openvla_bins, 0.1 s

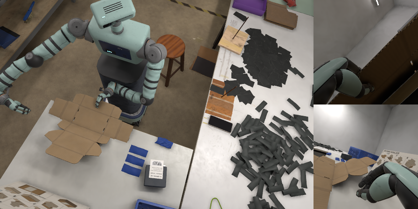R -749 32 1152, 58 37 72, 54 49 -68, 4, tips 13 31 105, 18 47 106, 4 48 106. L -387 11 1287, -38 91 -16, 1 18 98, 0, tips 12 -32 104, 16 -42 104, 6 -43 105. Base. Camera 1992, 10 -41 -91

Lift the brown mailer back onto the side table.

128 128 128 128 128 128 12 128 128 128 128 128 128 128 128 128 128 128 130 128 128 128 0 129 127 128 129 127 128 128 129 127 128 128 128
